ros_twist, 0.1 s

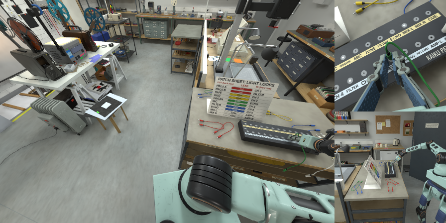R 191 -713 945, 52 -41 -74, -60 -80 2, 10. Base. Camera -4 124 1587, 64 -10 -76, -16 -99 0

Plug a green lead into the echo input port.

twist: {linear: {x: -0.010, y: 0.002, z: -0.048}, angular: {x: 0.00, y: 0.00, z: 0.00}}
gripper: {position: 0.000}
cmd_vel: {linear: {x: 0.000, y: 0.000}, angular: {z: 0.00}}
